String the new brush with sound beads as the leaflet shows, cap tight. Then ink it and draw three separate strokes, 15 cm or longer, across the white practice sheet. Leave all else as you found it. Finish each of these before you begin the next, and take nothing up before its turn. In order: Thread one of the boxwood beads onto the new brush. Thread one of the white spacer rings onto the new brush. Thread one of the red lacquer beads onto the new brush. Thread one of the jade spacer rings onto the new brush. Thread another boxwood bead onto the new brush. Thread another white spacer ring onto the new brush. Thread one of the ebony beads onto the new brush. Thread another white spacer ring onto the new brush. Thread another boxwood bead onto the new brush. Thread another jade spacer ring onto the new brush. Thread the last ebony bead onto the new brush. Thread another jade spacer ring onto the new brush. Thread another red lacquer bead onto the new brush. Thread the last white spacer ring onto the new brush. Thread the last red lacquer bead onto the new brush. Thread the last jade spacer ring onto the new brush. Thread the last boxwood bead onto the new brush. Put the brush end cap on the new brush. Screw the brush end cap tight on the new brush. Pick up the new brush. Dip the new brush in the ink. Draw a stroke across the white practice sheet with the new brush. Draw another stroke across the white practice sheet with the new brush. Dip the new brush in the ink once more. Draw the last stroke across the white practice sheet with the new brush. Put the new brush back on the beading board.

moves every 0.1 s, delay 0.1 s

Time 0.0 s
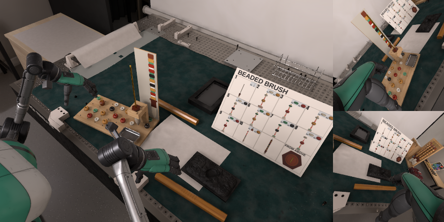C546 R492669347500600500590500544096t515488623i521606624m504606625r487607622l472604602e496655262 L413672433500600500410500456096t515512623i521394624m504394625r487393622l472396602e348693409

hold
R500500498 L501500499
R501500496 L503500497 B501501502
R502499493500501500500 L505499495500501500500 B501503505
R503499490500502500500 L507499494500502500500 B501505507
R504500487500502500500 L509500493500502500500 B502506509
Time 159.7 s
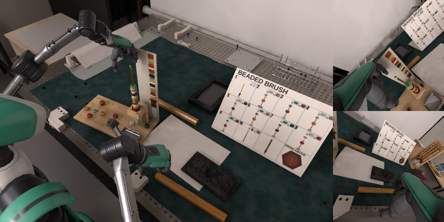C546 R492672356497600504588501547045t515505625i515586626m506544574r490540566l479539560e488659266 L459640448500600500425500433044t515493624i515412625m506457574r490460566l479461559e370638442

R497515544506495504500t500512500i500489500e516509530 L468533518500494500500t500488500i500513500e464520518
R497515546506494504500t500510500i500495500 L471541510500494501500t500495500i500507500e466523515
R497512546506494504500t500508500i500495500 L475545504500494501500t500497500i500504500m500500499r500500499e468524512
R496513546507494504500t500504499i500492499m500500499r500500499l500500499 L476549504499494501500t500501500i500503500m500499500r500501500
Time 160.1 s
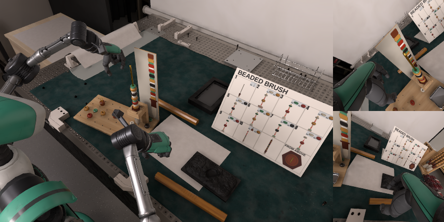C546 R490678375491599511584502555026t515518625i515575626m506544574r490540566l479539560e494662280 L447655453501600501431501427028t515483624i515424625m506457574r490460566l479461559e356647449

R497515548507495504500t500499500i500499500m499500500r499500500 L477552505499494501500t500497500i500504500
R499515549507495503500t500500499i500499500m500500501 L477550505500494500500t500499500i500501500
R498516548506495503500t501516497i501486497m500500499r500500499l500500499 L478552503500494500500t501494499i501505499m500500499r500499499l500500499
R497516546506494504500t500502500i499500500m501500500r501500500l500500501 L481551502500494500500t500497500i500501500m500501500r500499500l500501500e474520501
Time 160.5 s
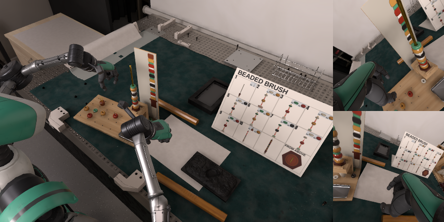C546 R489685396484597518579502561018t515523624i516569625m506544574r490540566l479539559e497669294 L438677455501600500438501421024t515481624i515427625m506456574r490460566l479461559e343659452

R496516546507494504500 L486550502500494501500t500497500i500503500e480517499
R495518546507495504500m500500501r500500501l500500501 L491549502499495501500t500501500i500498500m500500501l500500501e486517499
R493520543507495503500 L496543502499496500500t500501500i500499500e491515499
R492526540506495503500 L498538501500498500500e495514499
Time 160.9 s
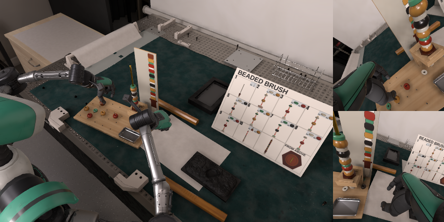C546 R487692415476594524574501568022t515521624i515572625m507544574r490540566l478539560e497675307 L433697456500600499444500417022t515479624i515427625m506457575r490459566l478461560e337666451

R492527536504497502500 L501525501
R491530531 L501516500
R490529525 L501508500
R492524521
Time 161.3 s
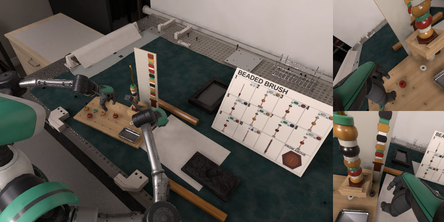C546 R483704428474593526572501570022t515521624i515572625m506544575r490540566l478539560e495681317 L434705456500600500444500417023t515479624i515427625m506456575r490459566l478461560e336669451

R495517515
R497512510501500500500
R498507505
hold
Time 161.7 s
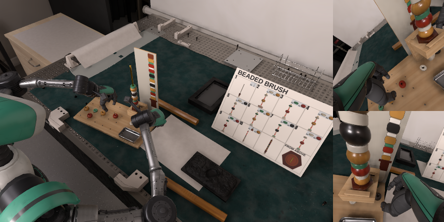C546 R482710433474593527572500570022t515521624i515572625m506544575r490540566l478539560e494683320 L434705456500600500444500417023t515479624i515427625m506456575r490459566l478461560e336669451

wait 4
R500499500
hold
hold
R497506503
R495513506
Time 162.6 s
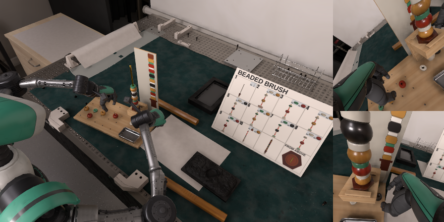C546 R481711434474593527572500570022t515521624i515572625m506544575r490540566l478539560e493683321 L434705456500600500444500417023t515479624i515427625m506456575r490459566l478461560e336669451

R493517507
R494515507
R494512505
R495508503
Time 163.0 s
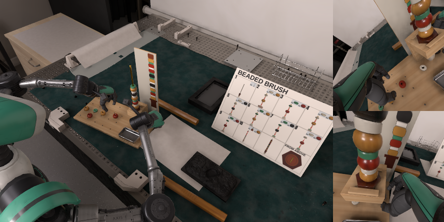C546 R479717437474593527572500570022t515521624i515572625m506544575r490540566l478539560e492686323 L434705456500600500444500417023t515479624i515427625m506456575r490459566l478461560e336669451

R496506502
R497504502
hold
hold
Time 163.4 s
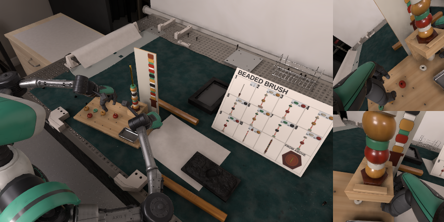C546 R478719438474593527572500570022t515521624i515572625m506544575r490540566l478539560e491687324 L434705456500600500444500417023t515479624i515427625m506456575r490459566l478461560e336669451

hold
R500500499t500505500i500495500
R500501498
Rt500505500i500494500
Rt500504500i500494500
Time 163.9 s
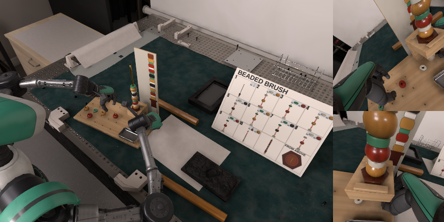C546 R478719437474593527572500570015t515525624i515568626m506544574r490540566l478539560e491687324 L434705456500600500444500417023t515479624i515427625m506456575r490459566l478461560e336669451

Rt499504500i500494500
Rt499501500i500499500
Rt500504499i501495498m500500499r500500499l501500499
Rt501508498i502491497m500500497r500500497l501500497
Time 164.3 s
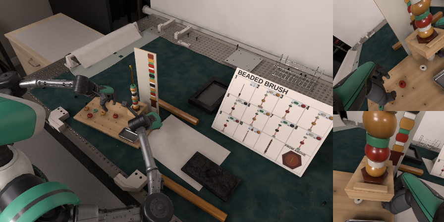C546 R478719437474593527572500570013t515527625i515565626m506544574r490540566l479539560e491687324 L434705456500600500444500417023t515479624i515427625m506456575r490459566l478461560e336669451

Rt501512497i502488497
Rm500500497r500500497l501500497
Rt500508498i500493498m500500497r500500497l501500497
Rt500504499i500496499m500500497r500500497
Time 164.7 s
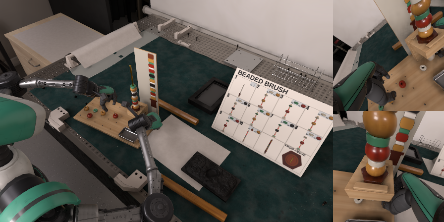C546 R478719437474593527572500570012t515527624i515564625m507544570r490540562l479539556e491687324 L434705456500600500444500417023t515479624i515427625m506456575r490459566l478461560e336669451

Rt500505499m500500497l500500498
Rm500500497r500501499l500501499
hold
hold
Rr499501499
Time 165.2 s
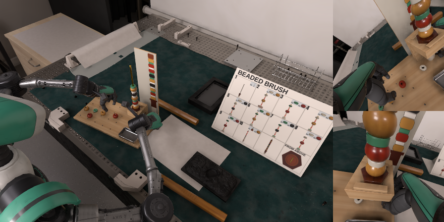C546 R478719437474593527572500570012t515527624i515565625m507544567r490541559l479540554e491687324 L434705456500600500444500417023t515479624i515427625m506456575r490459566l478461560e336669451

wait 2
R499498500
R500496499
R501493498
R503493497
R504492497
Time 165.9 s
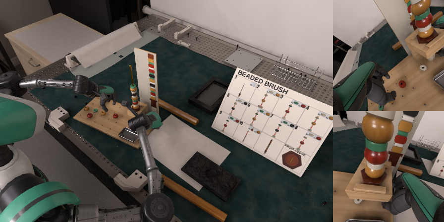C546 R478717436474593527572500570012t515527624i515565625m507544567r490541559l479540554e492686323 L434705456500600500444500417023t515479624i515427625m506456575r490459566l478461560e336669451

R505492497
R510489494
R514487491
R514487491
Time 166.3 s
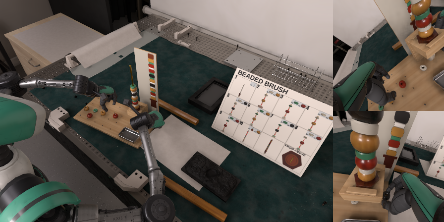C546 R483712434474593527572500570012t515527624i515565625m507544567r490541559l479540554e493684320 L434705456500600500444500417023t515479624i515427625m506456575r490459566l478461560e336669451

R511490492
R506494496
hold
hold
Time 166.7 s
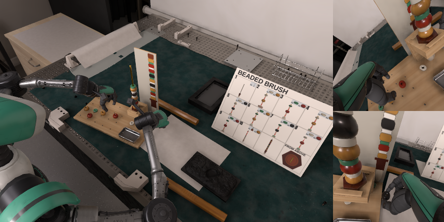C546 R485710432474593527572500570012t515527624i515565625m507544567r490541559l479540554e494683318 L434705456500600500444500417023t515479624i515427625m506456575r490459566l478461560e336669451

hold
R499496499
R499490498
R500484496
R500479495
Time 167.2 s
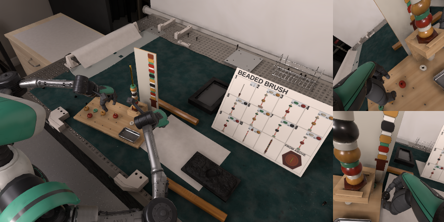C546 R485708432474593527572500570012t515527624i515565625m507544567r490541559l479540554e495681318 L434705456500600500444500417023t515479624i515427625m506456575r490459566l478461560e336669451

R499472494
R498464493500499500500
R498456494500498500500
R498452494
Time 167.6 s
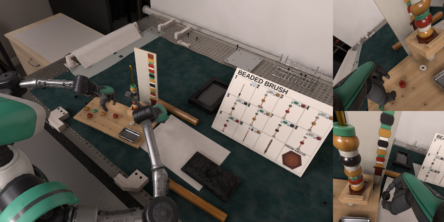C546 R484693429474593527571500570012t515527624i515565625m507544567r490541559l479540554e496676318 L434705456500600500444500417023t515479624i515427625m506456575r490459566l478461560e336669451

R497449495500498500500t502505499r500501500
R496449495500497500500
R495447498500497500500
R495446500499498500500
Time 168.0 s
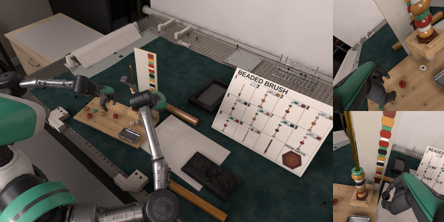C546 R483672427473593526569500573013t517527624i515565625m507544567r490542559l479540554e496667322 L434705456500600500444500417023t515479624i515427625m506456575r490459566l478461560e336669451

R495445501499498500500
R497446500500497500500
R498447499
R498448498500498500500
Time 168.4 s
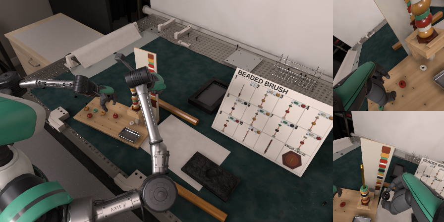C546 R482652427472593525566500575012t517527624i515565625m507544567r490542559l479540554e494656329 L434705456500600500444500417023t515479624i515427625m506456575r490459566l478461560e336669451

R497449498500498500500t499505499
R494452501500497500500
R486464510
R479478519501498500500
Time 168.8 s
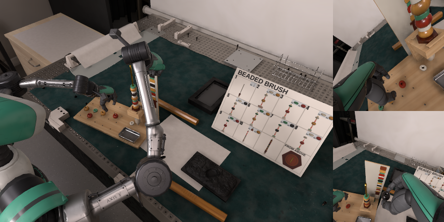C546 R479631428471593524564500577012t516527624i515565625m507544567r490542559l479540554e489644336 L434705456500600500444500417023t515479624i515427625m506456575r490459566l478461560e336669451

R476492523t501506499i501495499
R479501521t501505499
R483504516
R487503512
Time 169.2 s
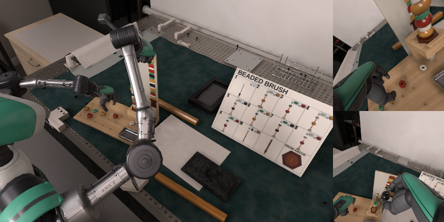C546 R470630437471593524563500578012t516527624i515565626m507544567r490542559l479540554e484641343 L434705456500600500444500417023t515479624i515427625m506456575r490459566l478461560e336669451

R491501508
R495501504
R498500501
hold
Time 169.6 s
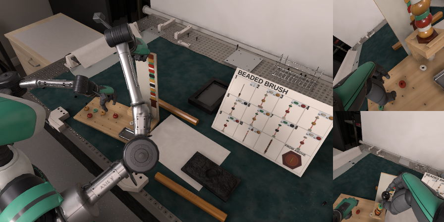C546 R467630439471593524563500578012t516527624i515565626m507544567r490542559l479540554e483641345 L434705456500600500444500417023t515479624i515427625m506456575r490459566l478461560e336669451

hold
R500501500
R500502500
R500503499
R499503499
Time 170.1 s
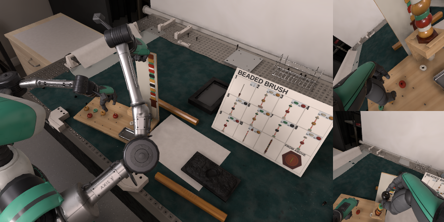C546 R467631439471593524563500578012t516527624i515565626m507544567r490542559l479540554e484641344 L434705456500600500444500417023t515479624i515427625m506456575r490459566l478461560e336669451

R499504500
R500503500
R500503500
R500503499
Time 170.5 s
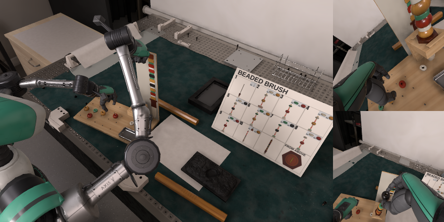C546 R467632439471593524563500578012t516527624i515565626m507544567r490542559l479540554e484642344 L434705456500600500444500417023t515479624i515427625m506456575r490459566l478461560e336669451

R500505499
R500505500
R500505501
R500505501
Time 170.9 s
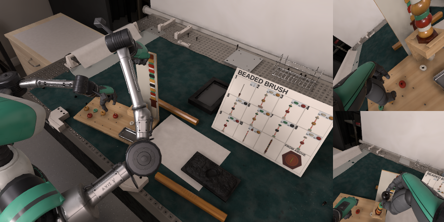C546 R468634439471592524563500578012t516527624i515565626m507544567r490542559l479540554e485643344 L434705456500600500444500417023t515479624i515427625m506456575r490459566l478461560e336669451

R500506500
R500505499
R500503499
hold
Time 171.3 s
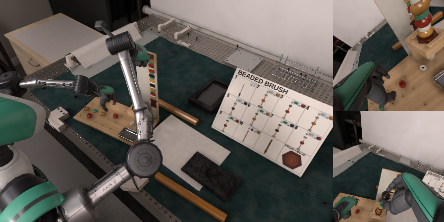C546 R468636439471593524563500578012t516527624i515565626m507544567r490542559l479540554e485645343 L434705456500600500444500417023t515479624i515427625m506456575r490459566l478461560e336669451

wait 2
Rt500503499i500497499
Rt500494502i499508502m500500502
Rt499480502i499523502m500499503r500500502l500500501
Rt499467500i499531500m500500505l500500502
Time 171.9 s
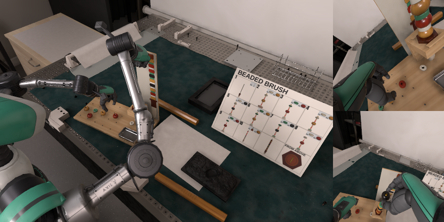C546 R468637439471593524563500578018t516524625i515570627m507544568r490542559l479540554e485645343 L434705456500600500444500417023t515479624i515427625m506456575r490459566l478461560e336669451

Rt500471498i500526497m500500505l501498503
Rt500482497i501519496m499500505r500500502l501498503
Rt500491497r500500502l500499503
Rm500500501r500500502
